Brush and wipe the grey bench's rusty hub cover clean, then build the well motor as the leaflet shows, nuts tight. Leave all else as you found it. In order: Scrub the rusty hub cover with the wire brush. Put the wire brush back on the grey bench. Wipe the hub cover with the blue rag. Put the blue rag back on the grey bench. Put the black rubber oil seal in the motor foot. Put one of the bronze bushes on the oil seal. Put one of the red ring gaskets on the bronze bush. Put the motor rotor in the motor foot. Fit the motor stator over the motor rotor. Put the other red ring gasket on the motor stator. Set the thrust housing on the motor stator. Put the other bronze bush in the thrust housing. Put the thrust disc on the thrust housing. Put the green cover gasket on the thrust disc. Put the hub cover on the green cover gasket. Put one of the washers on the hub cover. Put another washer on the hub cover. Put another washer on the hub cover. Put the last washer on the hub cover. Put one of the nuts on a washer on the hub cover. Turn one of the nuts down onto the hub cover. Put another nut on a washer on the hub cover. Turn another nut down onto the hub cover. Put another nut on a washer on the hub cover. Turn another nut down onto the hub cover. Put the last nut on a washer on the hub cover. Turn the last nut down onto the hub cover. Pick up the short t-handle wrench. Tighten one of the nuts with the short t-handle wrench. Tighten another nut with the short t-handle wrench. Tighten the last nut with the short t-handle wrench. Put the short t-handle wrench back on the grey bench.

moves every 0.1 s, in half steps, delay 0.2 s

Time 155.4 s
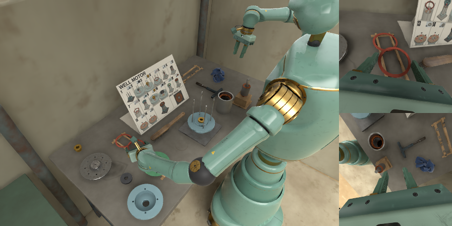C545 R599664533487599490443500582040e680616548 L460725422463554576590501544090e530659345

L500476500
hold
L500494500
hold
hold
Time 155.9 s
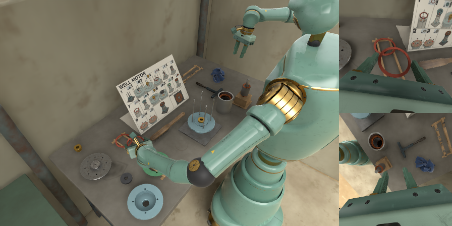C545 R599664533487599490443500582040e680616548 L460720422463553576590501544090e529655342

hold
L515482503502508501500
L530464510502516501500
L548444515500526500500
L562430523500534500500
L570422523500538500500
L572420523500538500500
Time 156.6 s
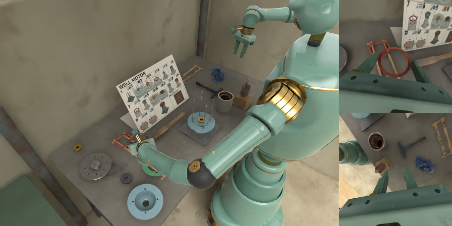C545 R599664533487599490443500582040e680616548 L468712425473553580595501532090e528648337

L572420523500538500500
L572422523500540500500
L572424523501540498500
L576426525501538498500
L583436528500538500500
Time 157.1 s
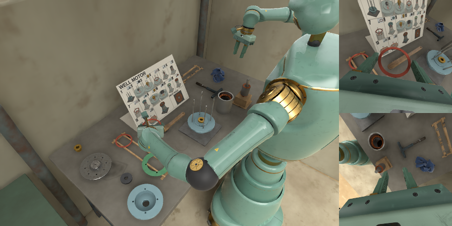C545 R599664533487599490443500582040e680616548 L486692431500553585600501499090e527637332

L591448532500536500500
L594454534501536498500
L596458535501534498500
L597458536500534500500
L598460535500534500500
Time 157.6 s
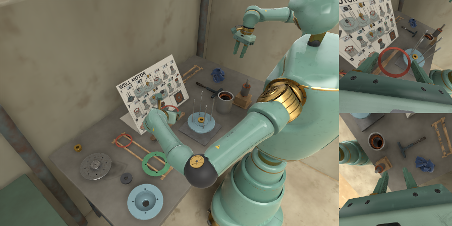C545 R599664533487599490443500582040e680616548 L508677438527553580595501467090e525634333

L591466534500532500500
L585476537501526498500
L571488539501520498500
L561500539500514500500
L555508540500510500500
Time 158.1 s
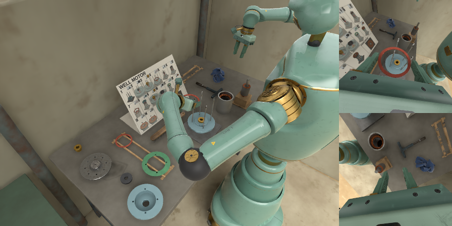C545 R599664533487599490443500582040e680616548 L531669448547553571583501444090e521638341

L553508539500508500500
L545506533500506500500
L532504524500504500500
L516502512
L505500504
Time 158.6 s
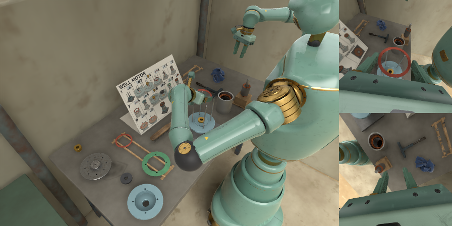C545 R599664533487599490443500582040e680616548 L544671457553553566578501437090e519642350

hold
hold
L500502500
L500506500
L501510498
L501512498
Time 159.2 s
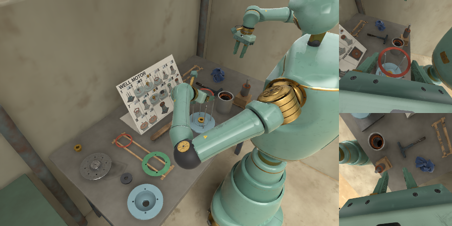C545 R599664533487599490443500582040e680616548 L545672458553553566578501437090e519643351

L503512500
L502508501
hold
hold
hold
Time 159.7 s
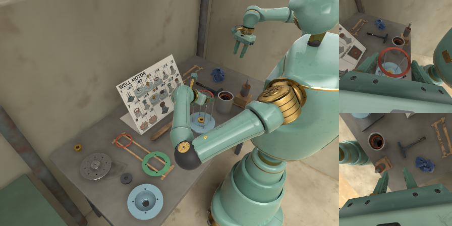C545 R599664533487599490443500582040e680616548 L546674458553553566578501437090e519644351

hold
hold
L501498498
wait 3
L500504500
L500510500
L501516498
L503520500
L503526500
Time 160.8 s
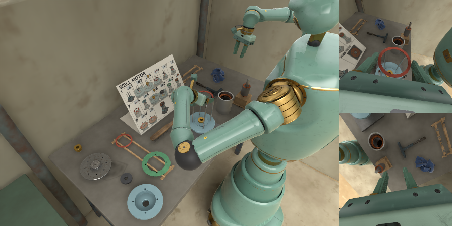C545 R599664533487599490443500582040e680616548 L546676458553553566578501437090e520645351

L500532500
L500538500
L501542498
L501544498
L501544498
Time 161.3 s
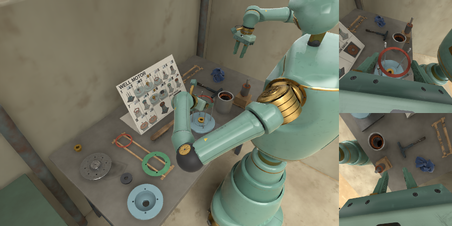C545 R599664533487599490443500582040e680616548 L546685458553553566578501437090e521649351

L500544500
L500544500
L501544498
L501544498
L500544500
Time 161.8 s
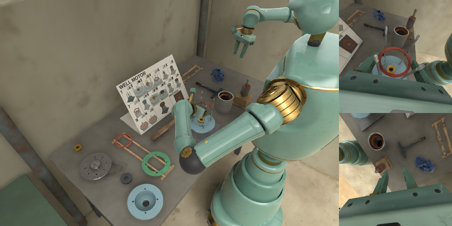C545 R599664533487599490443500582040e680616548 L546697458553553566578501437090e524654352

L497544500
L500546500
L501544498
L501538498
L500530500
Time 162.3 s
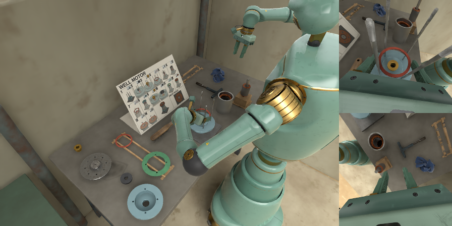C545 R599664533487599490443500582040e680616548 L546709458553553566578501437090e527660354

L500526500
L500520500
L500514500
L500508500
L501504498
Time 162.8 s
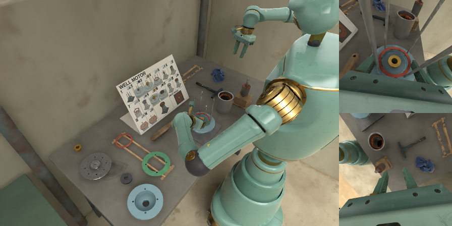C545 R599664533487599490443500582040e680616548 L546715459553553566578501437090e529663356

hold
hold
L500500500
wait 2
L500500500
L500502500
L500506500
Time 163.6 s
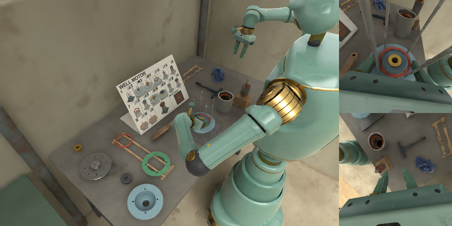C545 R599664533487599490443500582040e680616548 L546716459553553566578501437090e529663356

L501510498
L500510500
L500510500
L500508500
L502506501
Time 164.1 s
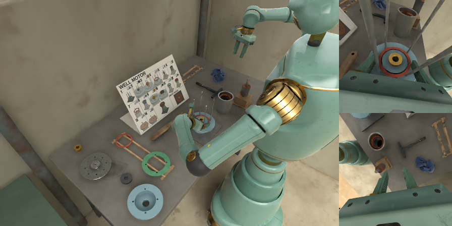C545 R599664533487599490443500582040e680616548 L546718459553553566578501437090e530664357

hold
hold
hold
L500500500500500500510
hold
hold
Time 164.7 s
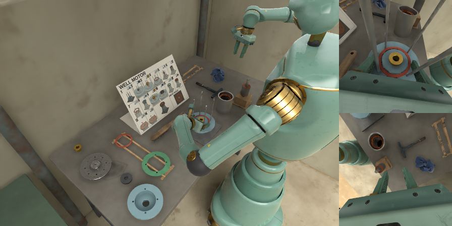C545 R599664533487599490443500582040e680616548 L546719459553553566578501437099e530665357

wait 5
L498496496
L496490492
L489482487
L486476482
L478474472
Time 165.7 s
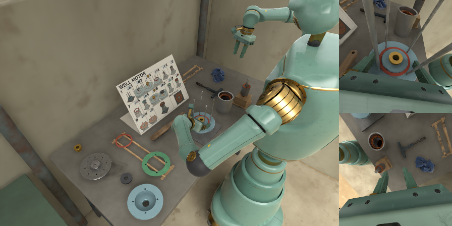C545 R599664533487599490443500582040e680616548 L545717457553553566578501437100e529663355

L474476464
L466476458501500498500
L461474455502502497500
L455470450509504491500
L453468449517504487500
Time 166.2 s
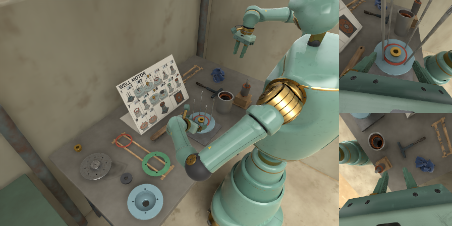C545 R599664533487599490443500582040e680616548 L537711448553552566578501437100e528657348

L457470457518504486500
L469476468513504489500
L485486484508502493500
hold
L500500500
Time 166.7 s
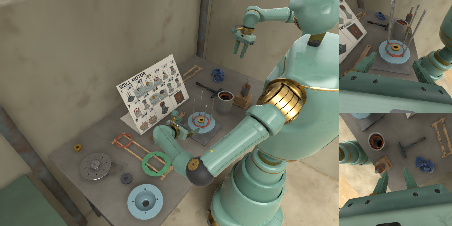C545 R599664533487599490443500582040e680616548 L528704438560539570576501435100e529655343

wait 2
R500500500 L500502500
Re500496500 Le502500504
Re501490498 Le504496508
R501500498e501484498 Le506490509
R501502498e501482498 Le506488512
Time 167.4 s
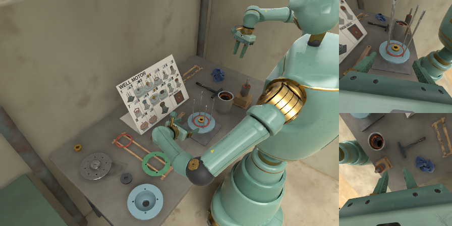C545 R599664533487599490443500582040e680615548 L527705438560539570576501435100e529655344

Re501480498 Le508486513
Re501476496 Le510484517
Re501472496 Le510482520
Re501470496 Le510480520
Re500470497 Le511480523
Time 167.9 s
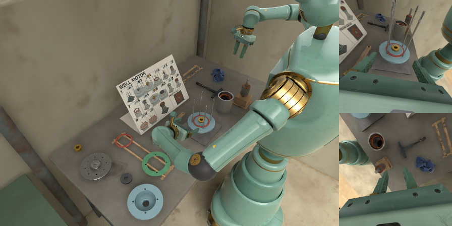C545 R599664533487599490443500582040e680609547 L527705438560539570576501435100e532651348

Re500470497 Le511478525
Re498470496 Le512476528
Re498470496 Le510474530
Re497470498 Le510476530
Re497472498 Le510478530
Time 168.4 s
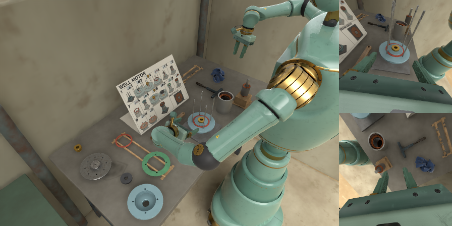C545 R599664533487599490443500582040e680601546 L527705438560538570576501435100e535645354

Re497474498 Le510478530
R500498500e497476498 Le509478529
Re497478498 Le507480528
Re498482499 L500498500e507484525
R502496501e498486499 Le506486522
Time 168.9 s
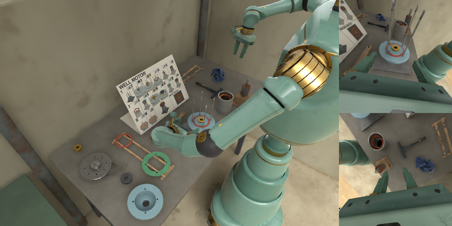C545 R599664533487599490443500582040e678594546 L527705438560539570576501435100e537639362

Re498490499
hold
hold
hold
R511506485501494498500 L501498498
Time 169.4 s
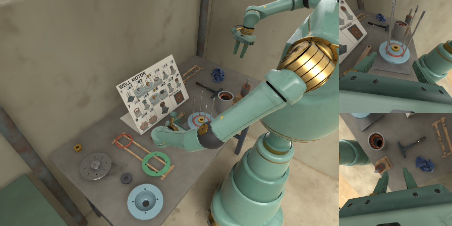C545 R599664533487599490443500582040e678592546 L527705438560539570576501435100e538638366

R526518472504488495500
R542532456509482491500
R550540445510478490500
R554544440511476488500
R554544440509476487500
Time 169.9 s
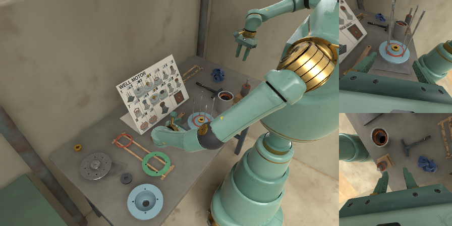C545 R605669526492599493435500576040e679594545 L527705438560539570576501435100e538638365

R545542449507478490500
R534536460506484492500
R522530476504490495500
R509526491
R501520498
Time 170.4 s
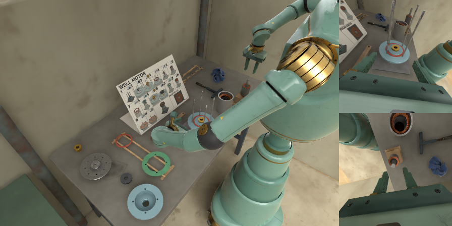C545 R617680513501600500422501563040e678599544 L527705438560539570576501435100e538638365

R500514500
hold
hold
hold
R500508500500500500503
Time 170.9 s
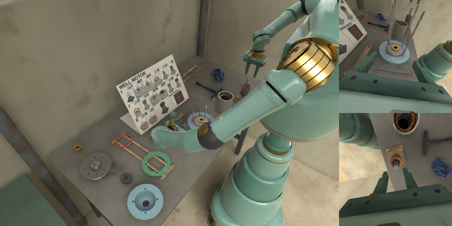C545 R617684513501600500422501562040e677600544 L527705438560539570576501435100e538638365

R498518499500500500493
R497528500
R494534501500500500495
R496538499
R498538499
